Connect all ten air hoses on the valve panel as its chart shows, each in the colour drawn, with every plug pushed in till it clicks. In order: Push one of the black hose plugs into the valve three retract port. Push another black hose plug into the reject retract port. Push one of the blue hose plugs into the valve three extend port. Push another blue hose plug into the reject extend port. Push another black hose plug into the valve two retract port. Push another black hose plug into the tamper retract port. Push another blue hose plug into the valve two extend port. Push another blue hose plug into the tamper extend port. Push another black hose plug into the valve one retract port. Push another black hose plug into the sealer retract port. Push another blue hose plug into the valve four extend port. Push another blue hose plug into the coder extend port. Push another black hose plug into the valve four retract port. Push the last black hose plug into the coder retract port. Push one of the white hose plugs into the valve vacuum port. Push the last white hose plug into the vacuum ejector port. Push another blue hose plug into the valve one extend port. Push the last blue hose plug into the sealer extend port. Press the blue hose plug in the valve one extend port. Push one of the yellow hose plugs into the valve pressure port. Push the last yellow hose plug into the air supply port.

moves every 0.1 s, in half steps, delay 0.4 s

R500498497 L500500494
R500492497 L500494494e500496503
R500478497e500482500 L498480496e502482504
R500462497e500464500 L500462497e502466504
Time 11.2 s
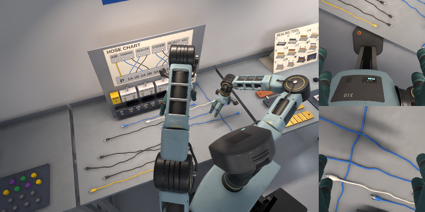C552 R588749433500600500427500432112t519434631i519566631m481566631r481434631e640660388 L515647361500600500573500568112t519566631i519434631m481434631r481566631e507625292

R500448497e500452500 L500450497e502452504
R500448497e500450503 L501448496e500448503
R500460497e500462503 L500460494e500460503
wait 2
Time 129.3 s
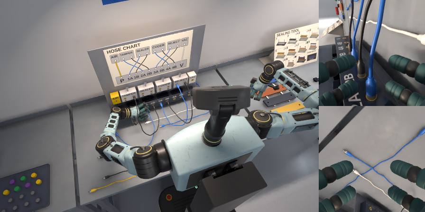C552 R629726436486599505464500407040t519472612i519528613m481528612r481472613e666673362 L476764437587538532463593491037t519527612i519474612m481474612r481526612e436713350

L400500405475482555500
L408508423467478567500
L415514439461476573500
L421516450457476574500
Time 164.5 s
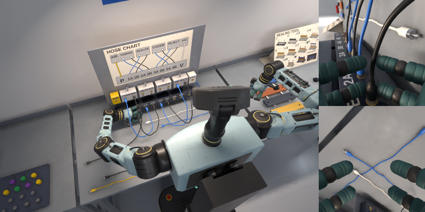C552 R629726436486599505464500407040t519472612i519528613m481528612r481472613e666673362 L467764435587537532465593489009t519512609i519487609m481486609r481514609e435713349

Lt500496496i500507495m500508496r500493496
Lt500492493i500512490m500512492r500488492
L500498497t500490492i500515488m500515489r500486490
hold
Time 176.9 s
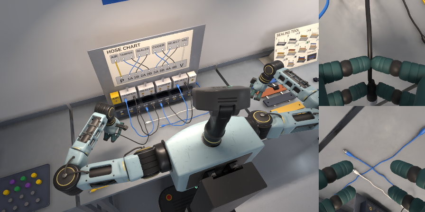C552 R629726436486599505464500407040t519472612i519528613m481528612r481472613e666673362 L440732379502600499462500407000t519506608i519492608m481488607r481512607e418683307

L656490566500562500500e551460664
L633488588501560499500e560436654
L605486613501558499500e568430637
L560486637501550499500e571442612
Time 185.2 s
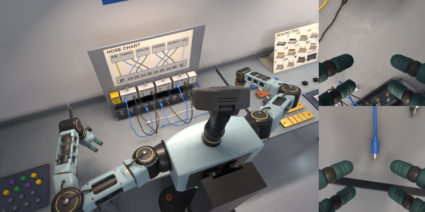C552 R621768467498600499451500587040t519472612i519528613m481528612r481472613e649687401 L411726362508599512414501552040t519528613i519472613m481472612r481528612e428670282

B500531499
B500521499
hold
hold
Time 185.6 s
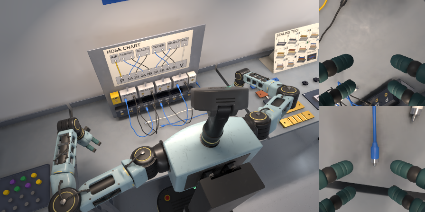C552 R618769466498600499451500587040t519472612i519528613m481528612r481472613e645687399 L408725362508599512415500552040t519528613i519472613m481472612r481528612e424670281

hold
hold
L491504495500500500500
L490504493
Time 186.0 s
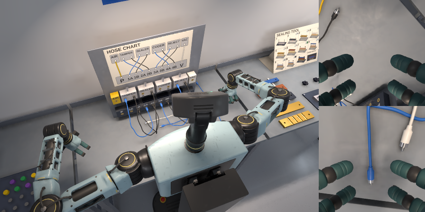C552 R608767462499600499452500587040t519472612i519528613m481528612r481472613e637687396 L397727358510599513415502552040t519528613i519472613m481472612r481528612e415670278

hold
hold
hold
R504516498t500503497i500497497m500497497r500503497
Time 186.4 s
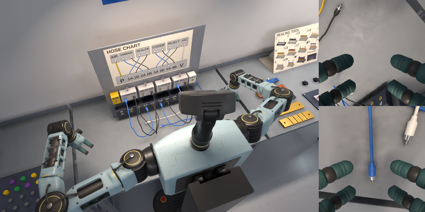C552 R611768463498600499452500588040t519472612i519528613m481528612r481472613e638687396 L400726359508599512415501552040t519528613i519472613m481472612r481528612e416670278

R503530500500498500500
R501550499
R504562498500496500500t500504499i500497499m500497499r500503499
R504562498t500504499i500496499m500496499r500504499
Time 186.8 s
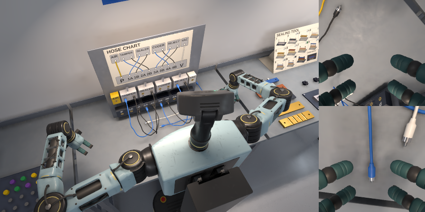C552 R610768463498600499452500588040t519472612i519528613m481528612r481472613e638687396 L400726359508599512415501552040t519528613i519472613m481472612r481528612e416670278

R504554498t500504499m500496499
R503542497t500505500i500494500m500495500r500505500
R500534497t500505500i500495500m500495500r500505500
R500522497t500505500i500495500m500495500r500505500
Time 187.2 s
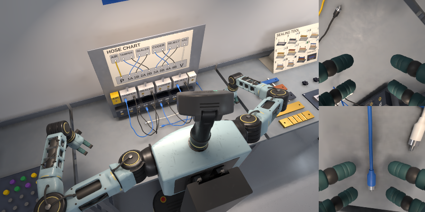C552 R611776463498600498450501587032t519476609i519525610m481524610r481475610e636690397 L400726359508599512415501552040t519528613i519472613m481472612r481528612e416670278

Rt500505500i500495500m500495500r500505500
Rt500505500i500495499m500495500r500505500
R501508499t500505500i500495500m500496501r500504501
Rt500505500i500495500m500496501r500504501
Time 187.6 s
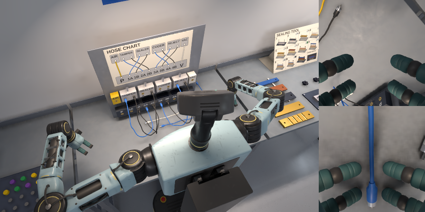C552 R611783463498600499450500587020t519482609i519519609m481519609r481481609e634693399 L400726359508599512415501552040t519528613i519472613m481472612r481528612e416670278

Rt500505500i500496500m500501501r500499501
Rt500505500i500495500
Rt500505500i500495500
Rt500505500
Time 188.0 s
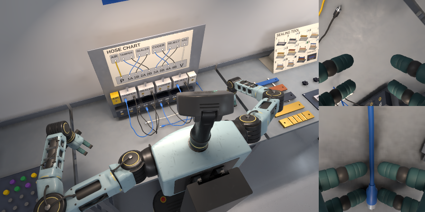C552 R611783463499600499450500587010t519488609i519514609m481514608r481486608e633693399 L400726359508599512415501552040t519528613i519472613m481472612r481528612e416670278

Rt500501499i500498499m500498500r500502500
Rt500504496i500493495m500492496r500507496
Rt500507494i500488491m500488492r500512492
Rt500508493i500487490m500488491r500513491
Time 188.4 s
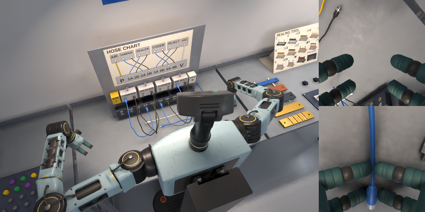C552 R611783463498600499450500587001t519493609i519510609m481514608r481486608e633693399 L400726359508599512415501552040t519528613i519472613m481472612r481528612e416670279

Rt500508494m500489492r500512492
Ri500488491
Rm500489493r500511493
R501490499
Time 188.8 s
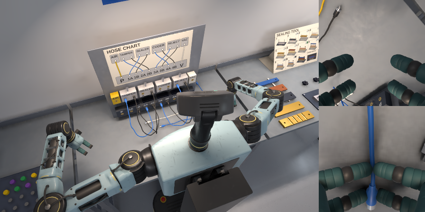C552 R611784463498600499450500587000t519493608i519509608m481512607r481487607e633693399 L400726359508599512415501552040t519528613i519472613m481472612r481528612e416670279

R501468499
R504430498501496501500
R510390498501490501500
R520352499503476500500
R530320500503462500500
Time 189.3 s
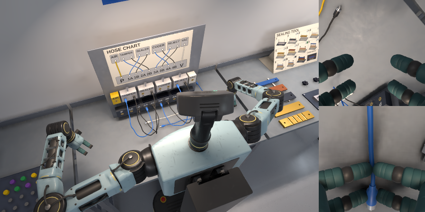C552 R611784463498600499450500587000t519493608i519509608m481512607r481488607e633693399 L400726359508599512415501552040t519528613i519472613m481472612r481528612e416670278

R538300502503450500500
R543290503503444500500
R545286503503442500500
R545284503503442500500
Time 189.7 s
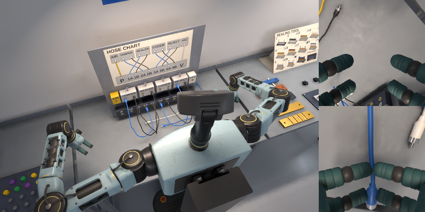C552 R612773463498600500448499585000t519493608i519509608m481512607r481488608e638688395 L400726359508599512415501552040t519528613i519472613m481472612r481528612e416670278

R547284502503442503500e495462509 Le500500503
R545284500503442503500e483460525
R534300498506444505500e478458531
R519324493508448510500e476460530
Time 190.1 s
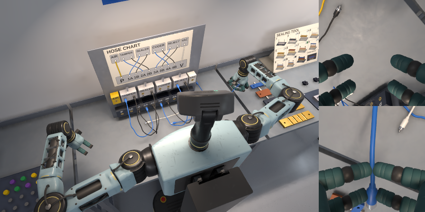C552 R618738464498600502425497566000t519494608i519508608m481512607r481488608e643680390 L400726359508599512415501552040t519528613i519472613m481472612r481528612e416670278

R504346490508450515500e477448522
R481364480513448528500e488444508
R453376471515442543500e494452495
R427394461517438559500e502468489
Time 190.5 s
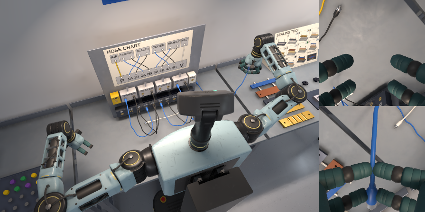C552 R625704465495600504408494539000t519494608i519508608m481512607r481488608e642674392 L400726359508599512415501552040t519528613i519472613m481472612r481528612e416670278

R410414454515436570500
R408442444510436576500
R416470429503436578500
R446514408498438574500
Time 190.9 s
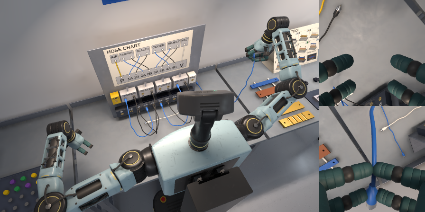C552 R623681463480598507403480511000t519494608i519508608m481511607r481488608e640667393 L400726359508599512415501552040t519528613i519472613m481472612r481528612e416670278

R481560383496446564500
R499612378493456553500r500512491
R500650387491468540500
R468672422487480532500
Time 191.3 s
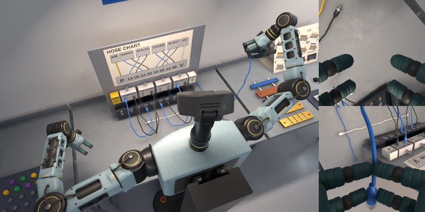C552 R608670455444583499419446477000t519494608i519508608m481511607r481488608e641666391 L400726359508599512415501552040t519528613i519472613m481472612r481528612e416670278

R430680464486492522500
R397680498482500516500
R382680517484504512500
R375678525484506512500
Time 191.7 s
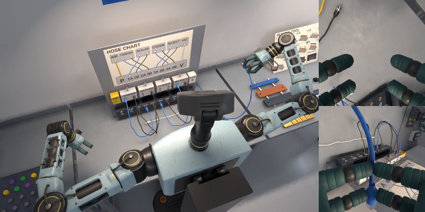C552 R605684437424562480448424461000t519494608i519508608m481511607r481488608e650675376 L400726359508599512415501552040t519528613i519472613m481472612r481528612e416670278

R375678528485508511500
R374678526485510511500e446526605
R375680528486512509500e429548608
R371672527488512508500e417574601
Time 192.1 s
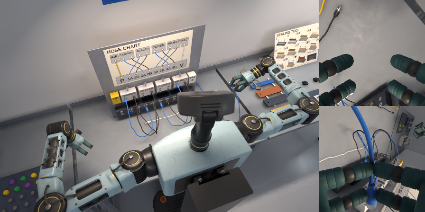C552 R594708433419552473458416465000t519494608i519508608m481511607r481488608e651678374 L400726359508599512415501552040t519528613i519472613m481472612r481528612e416670279

R365662527489510506500m500489492e405604587
R353630526492508506500e403614563
R341590527e403610545
R338554524e407594532
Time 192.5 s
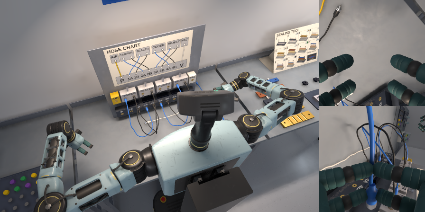C552 R571739439414542471464410475000t519494607i519508608m481511607r481488608e643682391 L400726359508599512415500552040t519528613i519472613m481472612r481528612e416670278

R341530521500506500500e409580523
R364516517e420564517
R393508511e435548509
R431504505500504500500e456534504
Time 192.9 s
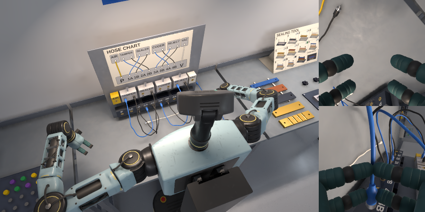C552 R549761444412537470467407482000t519494607i519508608m481511607r481488608e627698403 L400726359508599512415501552040t519528613i519472613m481472612r481528612e416670278

Re477516501
hold
hold
R501498499
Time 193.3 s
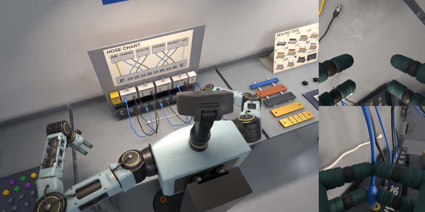C552 R526764447412537471467407482000t519494607i519508608m481511607r481488608e614709406 L400726359508599512415501552040t519528613i519472613m481472612r481528612e416670278

hold
R500498500
R497498506
R495496512
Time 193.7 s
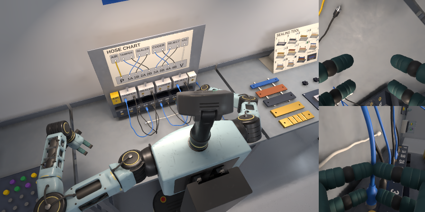C552 R521765447411537472467407483000t519494607i519508608m481511607r481488608e611711406 L400726359508599512415501552040t519528613i519472613m481472612r481528612e416670278

R492496517e475510504
R493496520e472512504
R493498520e470514503
R494498522e472510504
R495498520e473508506
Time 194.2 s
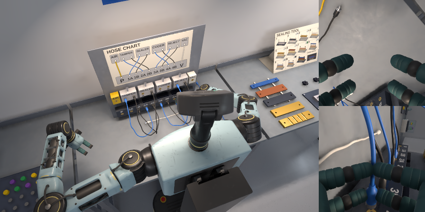C552 R521765448411537473467407483000t519494607i519508608m481511607r481488608e610711407 L400726359508599512415501552040t519528613i519472613m481472612r481528612e416670278

R496498523e471506506
R496498523
R494498522
R495498520
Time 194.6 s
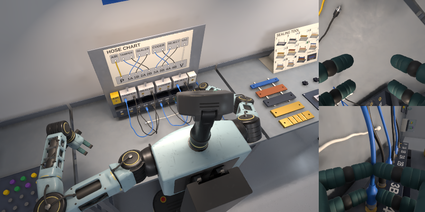C552 R519764451411537472467407483000t519494608i519508608m481511607r481488608e606713407 L400726359508599512415501552040t519528613i519472613m481472612r481528612e416670278

R498500511
R502498504
R503498500
R503498500
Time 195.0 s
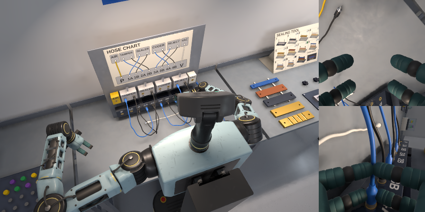C552 R519764453411537472467407483000t519494608i519508608m481511607r481488608e603714408 L400726358508599512415500552040t519528613i519472613m481472612r481528612e416670279

hold
hold
hold
hold
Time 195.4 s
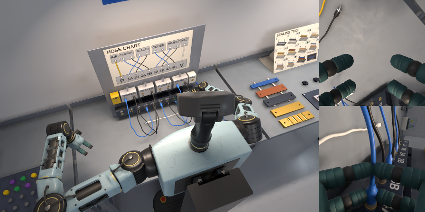C552 R519764453411537473466407483000t519494608i519508608m481511607r481488608e603714407 L400726359508599512415501552040t519528613i519472613m481472612r481528612e416670279

Rt500504496i500492493m500492494r500509493
Rt500496499i500501498m500499498r500502497
Rt500488501i500510501m500507501r500494500
Rt500487502i500513502m500509502r500493501
Rt500489502i500511502m500509502r500493501
R503500497t500495501i500506501m500505501
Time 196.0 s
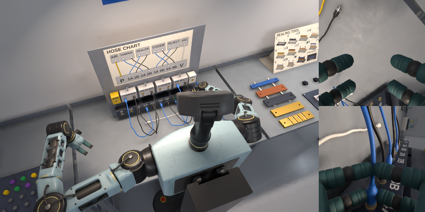C552 R519764453411537473466407483000t519494608i519508608m481511607r481488608e604714407 L400726359508599512415501552040t519528613i519472613m481472612r481528612e416670279

Ri500502500m500501500r500498500
hold
Rm500499500
hold
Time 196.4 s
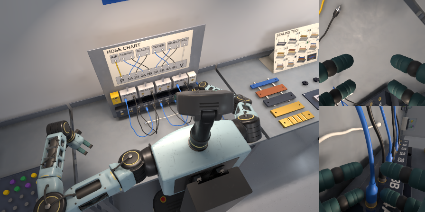C552 R519764453411537473466407483018t519483609i519517609m481518608r481482608e604714407 L400726359508599512415501552040t519528613i519472613m481472612r481528612e416670278

hold
R517492499t500494502i500507502m500507502r500494502
R536486502t500492504i500508504m500509504r500492504
R564480507t500493503
R588478512m500504502
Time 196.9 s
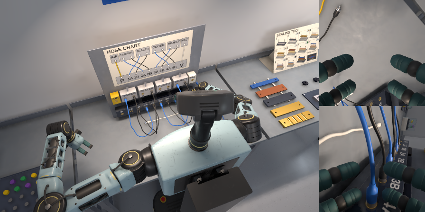C552 R519764453411537473466407483024t519480609i519520609m481520609r481480609e604714407 L400726359508599512415501552040t519528613i519472613m481472612r481528612e416670278

R616480521
R636482526e541478494
R649486526500500500500e535476497
R656488524501502496500e538472497
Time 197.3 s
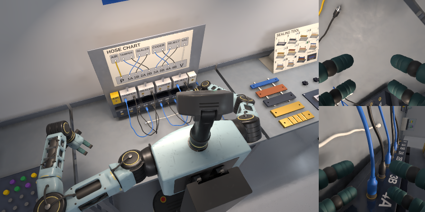C552 R525762454411537473466407483039t519472613i519527612m481528612r481473612e607713407 L400726359508599512415501552040t519528613i519472613m481472612r481528612e416670278

R655492513503508481500
R650496498507516466500
R635504479509526446500
R616508461511532434500
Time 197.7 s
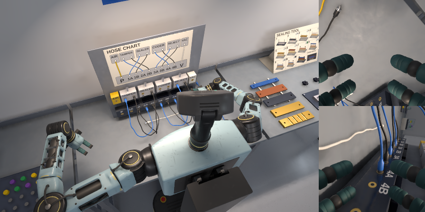C552 R545760458411538473466408483040t519472613i519528613m481528612r481472613e614710405 L400726359508599512415501552040t519528613i519472613m481472612r481528612e416670278

R592512451507534426500
R574514445505534423500
R561516444500534422500
R552516445499534421500
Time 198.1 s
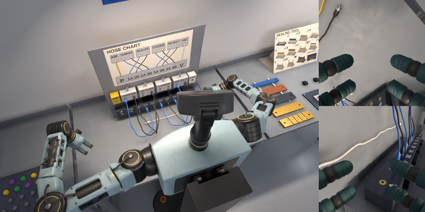C552 R569760458418555483447417484040t519472613i519528613m481528612r481472613e628703400 L400726359508599512415501552040t519528613i519472613m481472612r481528612e416670278

R550518445496536421500
R550518448492534423500
R546518452489532428500
R540514461488528438500
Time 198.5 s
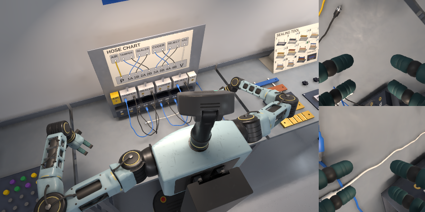C552 R582764450447585498415447495040t519472613i519528613m481528612r481472613e642690389 L400726359508599512415501552040t519528613i519472613m481472612r481528612e416670278

R527510476492520458500
R515504486496510475500
hold
R503500497498500496500
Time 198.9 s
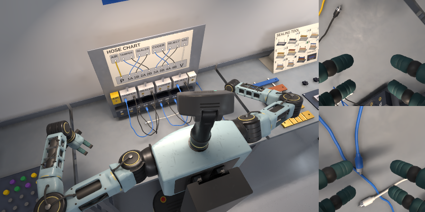C552 R589767443481598501403481511040t519472613i519528613m481528612r481472613e644686387 L400726359508599512415501552040t519528613i519472613m481472612r481528612e416670278

hold
hold
R498518493499492501500t500507496i500493496m500493496r500507496
R498538490499484501500t500503499i500496499m500495499r500505499
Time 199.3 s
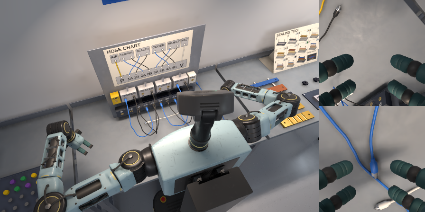C552 R593768440500600499402500520040t519472613i519528613m481528612r481472613e643687388 L400726359508599512415501552040t519528613i519472613m481472612r481528612e416670278

R496560486497478500500t500501498i500499498m500498498r500502498
R495570488499478499500t500502498i500499498m500499498r500501498
R490560491500480500500t500502498
R481544494500484500500t500503499i500498499m500497499r500502499
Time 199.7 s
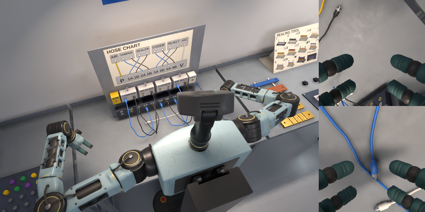C552 R593769440500600498402500518034t519475611i519525611m481525611r481475611e643688389 L400726359508599512415501552040t519528613i519472613m481472612r481528612e416670278

R471526496501484501500i500497499m500497499r500503499
R467514497500484500500t500505497i500492496m500492496r500508496e483512519
R480514498t500502499i500496498m500497498r500503498
R497518500500492500500t500500501i500500501m500501501r500500501
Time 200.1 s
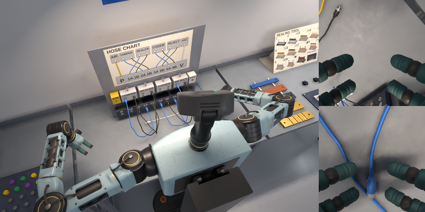C552 R592779439500600497400500508031t519477609i519524610m481524609r481476609e641692391 L400726359508599512415501552040t519528613i519472613m481472612r481528612e416670278

R507516498r500497502
hold
Rm500502502r500498502
R504506498500500500500i500501501r500498502
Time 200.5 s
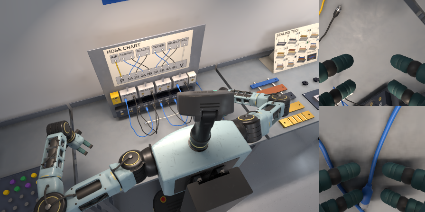C552 R587783438500600497400500499022t519480607i519518607m481518607r481481607e638694393 L400726359508599512415501552040t519528613i519472613m481472612r481528612e416670278

Rt500499501r500497503
Ri500502501m500502503
Rt500504501i500496501m500497502r500503502
Rm500496501r500504501
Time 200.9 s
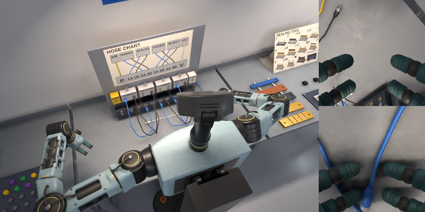C552 R588783438500600497400500498024t519480609i519520608m481520608r481480608e638694393 L400726359508599512415501552040t519528613i519472613m481472612r481528612e416670278

Rt500505500i500495500
Rt500505500i500495500m500496501r500504501
Rt500505500i500495500m500496501r500504501
Rt500505500i500495500m500496501r500504501
Rt500505500i500495500m500501501r500499501
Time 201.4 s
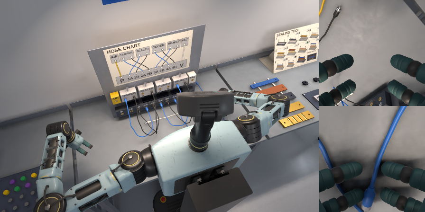C552 R588783438500600498400500498019t519482609i519518609m481518608r481482608e638694393 L400726359508599512415501552040t519528613i519472613m481472612r481528612e416670279

Rt500505500i500495500
Rt500505500i500495500
Rt500505500
Rt500501500i500499500m500500501r500500501
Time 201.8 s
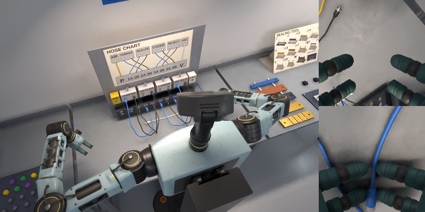C552 R588783439500600498400500498006t519489609i519512609m481513608r481487608e638694393 L400726359508599512415501552040t519528613i519472613m481472612r481528612e416670279

Rt500503498i500494497m500495498r500505498
Rt500506495i500489492m500490494r500510494
Rt500508493i500487490m500487492r500513492
Ri500487490
hold
